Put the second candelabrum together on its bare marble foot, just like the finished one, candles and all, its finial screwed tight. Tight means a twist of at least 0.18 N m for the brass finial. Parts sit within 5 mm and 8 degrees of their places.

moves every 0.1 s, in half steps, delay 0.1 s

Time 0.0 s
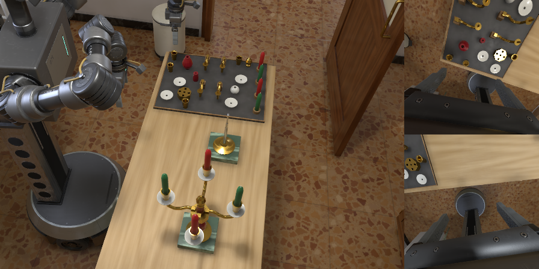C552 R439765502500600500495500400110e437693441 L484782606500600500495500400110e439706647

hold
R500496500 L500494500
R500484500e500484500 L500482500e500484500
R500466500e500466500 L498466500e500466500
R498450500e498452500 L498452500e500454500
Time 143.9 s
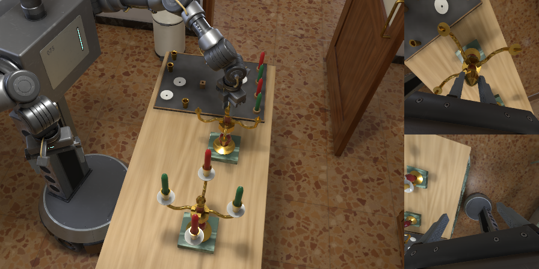C552 R409741409500600500406500467110e352667384 L535781497500600501559500419031e490694541

L500498502500502500515
L500498502500502500509
hold
hold
L498500500500478500500
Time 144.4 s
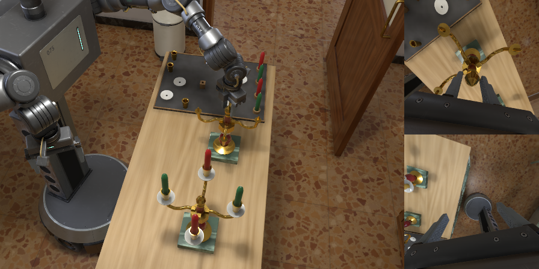C552 R409741410500600500406500467110e352667384 L535781497500600501559500419040e490694541

L498500500500438500500
L500500500500408500500
L500500500500396500500
L500500500500394500500
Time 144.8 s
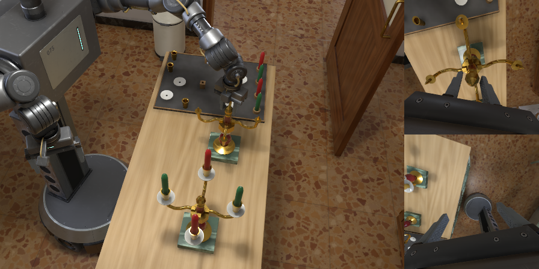C552 R409741410500600500406500467110e352667384 L535781497500600501588500453040e491696542

L500500502500396500500
L500500500500396500500
L500500500500396500500e500504500
L498502500500396500500
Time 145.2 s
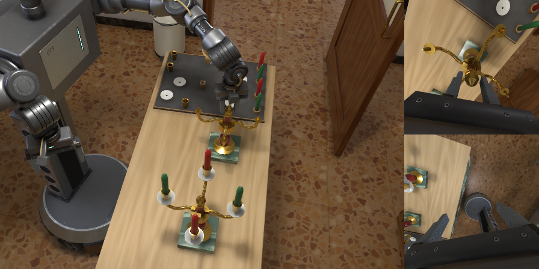C552 R409741410500600500406500467110e352667384 L535781498500600500597500525040e492700541

L498498500500394500500e500498502
L498500500500396500500e500498500
L500498500500396500500e500498502
L500500500500416500500
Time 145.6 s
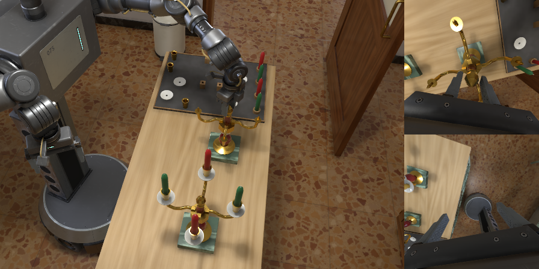C552 R409741410500600500406500467110e352667384 L535781498500600500556500583040e492700542

L500500502500456500500
L500500500500488500500
L500500500
hold
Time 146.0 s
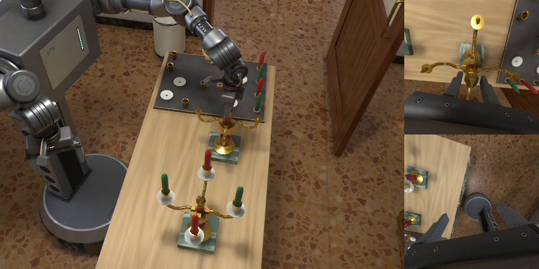C552 R409741410500600500406500467110e352667384 L535781498500600500529500596040e492701541

hold
L500498500500500500478
hold
hold
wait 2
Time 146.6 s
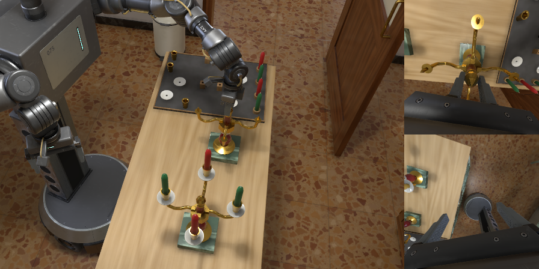C552 R409741410500600500406500467110e352667384 L535781498500600500529500596030e492701541

hold
L500500500500518500500
L498500500500550500500
L498500500500560500500e497480505
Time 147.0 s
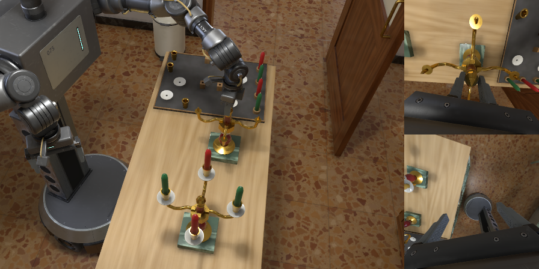C552 R409741410500600500406500467110e352667384 L535781498499600500536500593030e492701541

L500500500500538500500
L500500500
hold
hold
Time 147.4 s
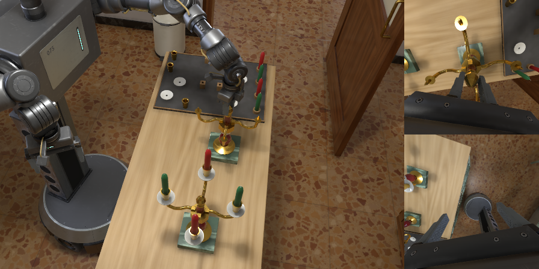C552 R409741410500600500406500467110e352667384 L535781498499600500555500583031e492699542

hold
L500500500500502500514
hold
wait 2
L500496500
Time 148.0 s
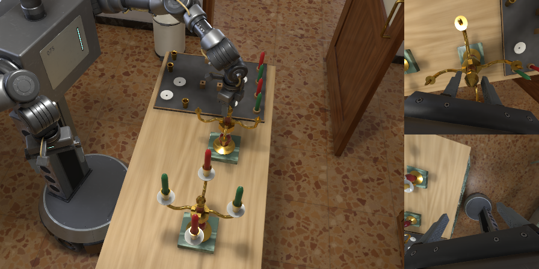C552 R409741410500600500406500467110e352667384 L535781498499600500556500583045e492699542

L500476500
L498458502
L485462520
L467478541500498502527
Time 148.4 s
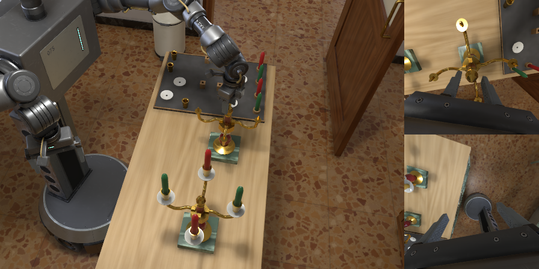C552 R409741409500600500406500467110e352667384 L535776498499600500556500583045e491696541

L450510560501492504500
L441536571499486506500
L436554578499484508500e527506603
L436556578501482510500e519510592
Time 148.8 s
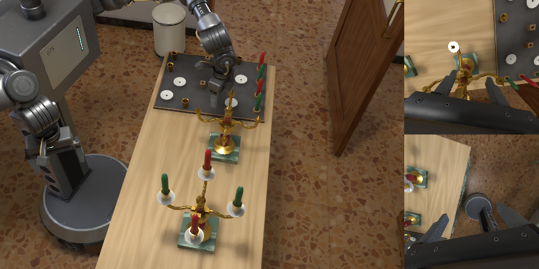C552 R409741410500600500406500467110e352667384 L523780512496600500549502587072e497693564

L434554576502482512500e516520585
L432550572502482512500
L432550574501482510500
L434554578503482510500
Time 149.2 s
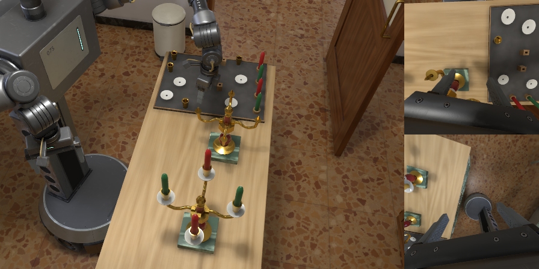C552 R409741409500600500406500467110e352667384 L511790525490600500539504592072e500696577

L436554578503482510500
L436554576503484510500
L438552574503484510500
L438550574503482510500
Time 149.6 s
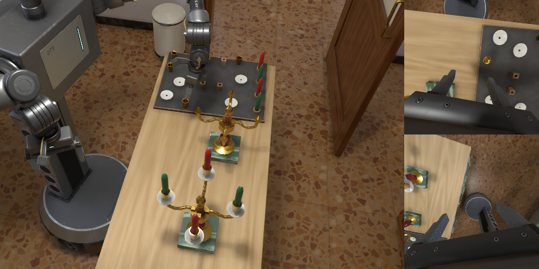C552 R409741410500600500406500467110e352667384 L497802543483599501526504596072e500707596

L438550572503482510500
L437552570503484510500
L437554570503484510500
L439556569505482509500
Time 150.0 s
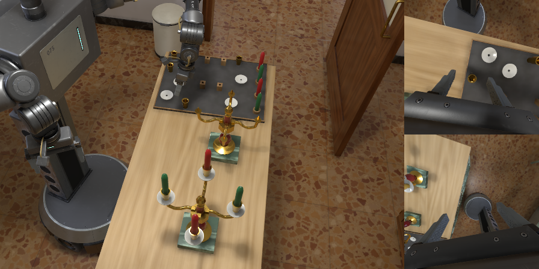C552 R409741410500600500406500467110e352667384 L485811555478598501515503599072e499713607

L443558565505484509500
L448558558503488508500
L462554542
L477546525
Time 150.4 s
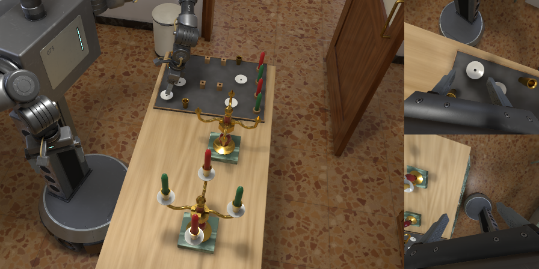C552 R409741410500600500406500467110e352667384 L473824569472596501505501600072e494724619

L489528510502498500500
hold
L500500500500500500500
hold
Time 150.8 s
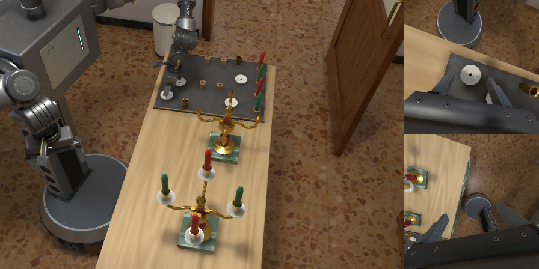C552 R409741409500600500406500467110e352667384 L472828570472596501504500600072e494727619

hold
hold
hold
hold
L502500498
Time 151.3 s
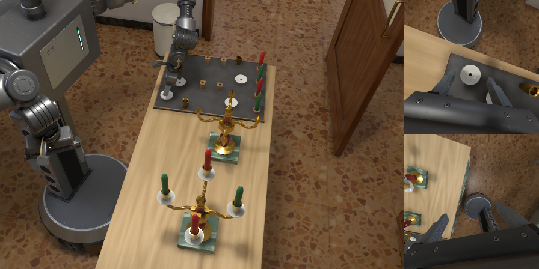C552 R409741410500600500406500467110e352667384 L472828570472596501505500600072e494727620

hold
hold
hold
L500526500
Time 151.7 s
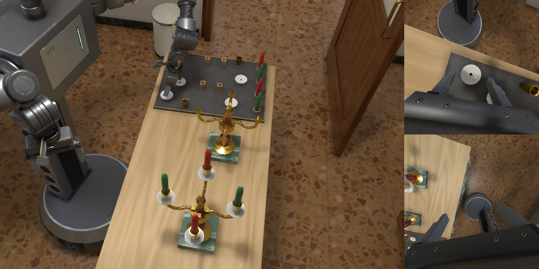C552 R409741410500600500406500467110e352667384 L472828570472596501505500600072e494727619

L500548502e504524485
L500554502
L500542500
L498528500
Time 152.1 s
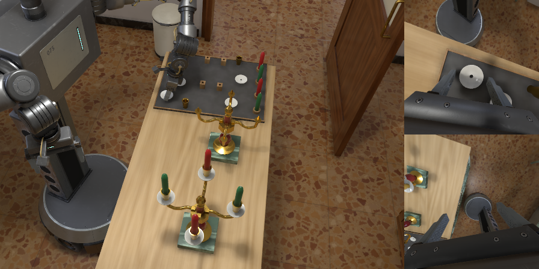C552 R409741410500600500406500467110e352667384 L473836570472596501505500600072e495731617

L500516498
L500506500
L500502500
hold
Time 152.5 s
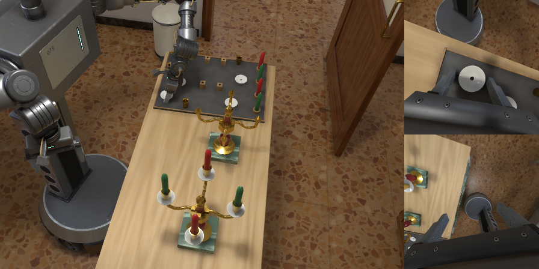C552 R409741410500600500406500467110e352667384 L472839570472596501505500600072e495734616

L500500500500500500472
hold
hold
hold
hold
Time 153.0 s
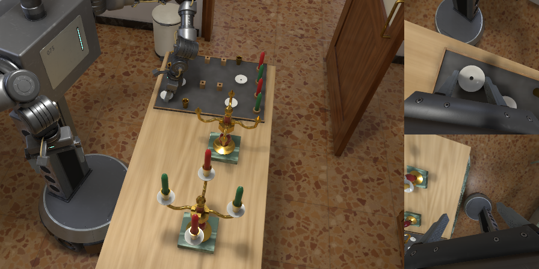C552 R409741410500600500406500467110e352667384 L472839570472596501505500600057e495734616

hold
L500496500
L500478500
L502456498
L503440492500498500500
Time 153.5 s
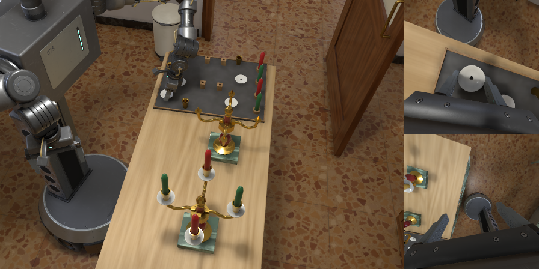C552 R409741410500600500406500467110e352667384 L473835570472596501505500600057e495731617

L504438487500496500500
L505458489
hold
hold
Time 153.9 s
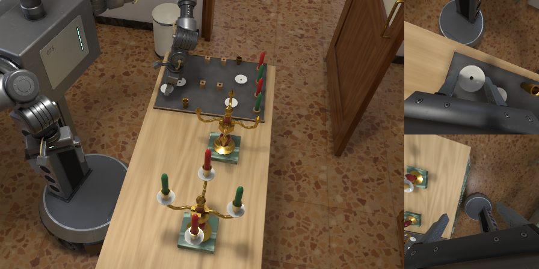C552 R409741410500600500406500467110e352667384 L473827568472596500503500600057e495726618

hold
hold
L508470483500494500500
L517442463500488500500
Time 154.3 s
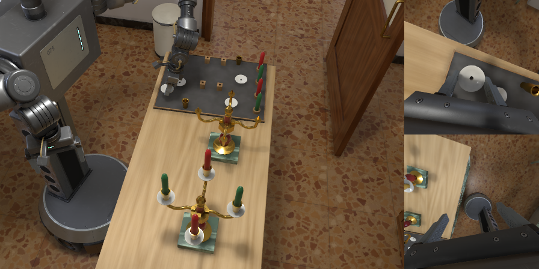C552 R409741410500600500406500467110e352667384 L474825567472596500501500600057e495725618

L530424443500482500500e514448474
L537424432500478500500
L541422421500478500500
L541424419500478500500
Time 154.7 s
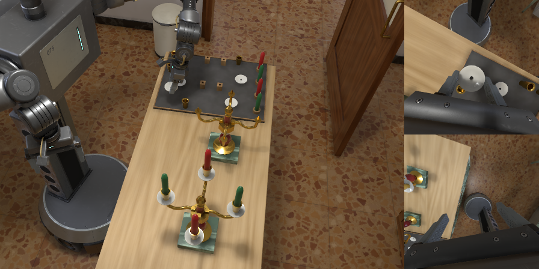C552 R409741410500600500406500467110e352667384 L480812556473596496489501599057e497717614

L541426417500478500500
L541428417500476500500
L543428417500476498500
L545428419500478498500
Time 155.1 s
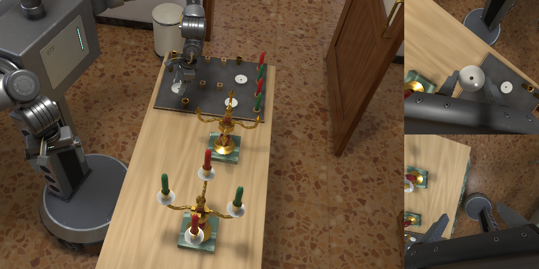C552 R409741410500600500406500467110e352667384 L488797539474596492473500596057e499709603

L543430421500478498500e502452445
L541430421498478500500
L541428419498476498500
L541428419500478498500
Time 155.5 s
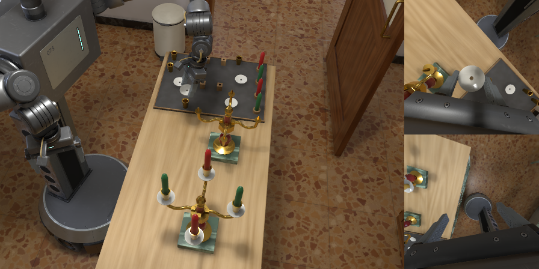C552 R409741410500600500406500467110e352667384 L498780521476596487456501590057e500698588

L541434419500480500500
L540444424500482500500e485452425
L533470437500488498500e487464435
L524492454500494498500e491484451
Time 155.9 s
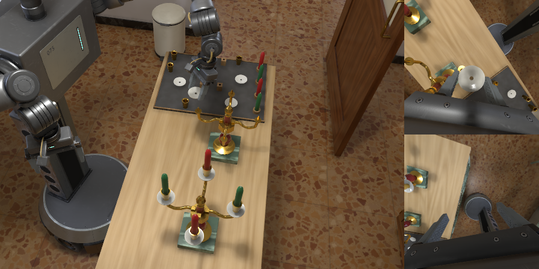C552 R409741410500600500406500467110e352667384 L505770507478596485446501584057e498692577

L511504478
hold
L502500502
hold
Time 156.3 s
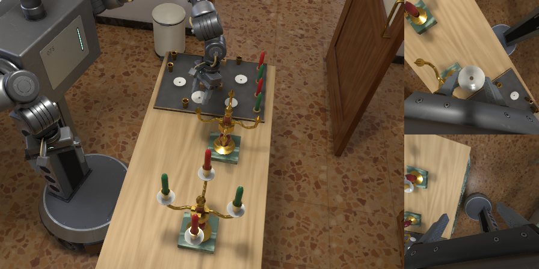C552 R409741410500600500406500467110e352667384 L507770503479596484445501584057e497690570

hold
L497522496
L495544497498500500500
L498550498
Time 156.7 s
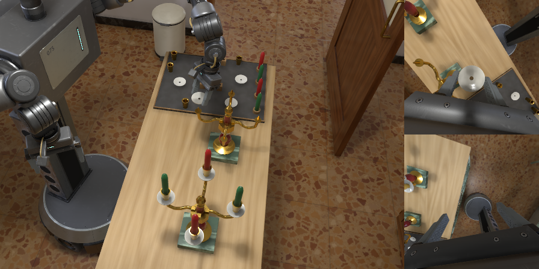C552 R409741410500600500406500467110e352667384 L507772503479596484445501584057e498691570

L502540500
L502528500
L500522498
L498520500
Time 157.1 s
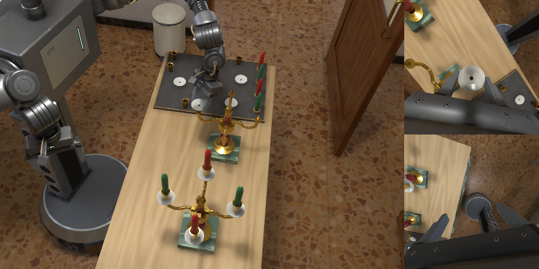C552 R409741410500600500406500467110e352667384 L507781502478596483445502584057e499697570

L498524500
L500524502
L500524502
L500514502
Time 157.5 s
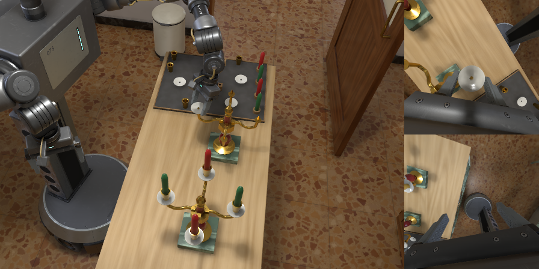C552 R409741410500600500406500467110e352667384 L507785502478596483445502584057e500701570

hold
hold
hold
L502502500500500500515
hold
